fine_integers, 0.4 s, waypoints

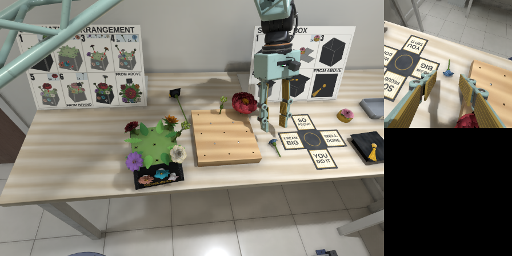R 925 -217 82, -29 -45 -85, -84 54 0, 63. Base. Camera 340 -270 671, 50 35 -80, 63 -77 6
92510,-21738,8194,12557,-23068,3626,6319,0,0,0

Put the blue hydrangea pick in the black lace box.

90537,-24343,3258,12561,-23079,3630,6318,-3,-3,-1
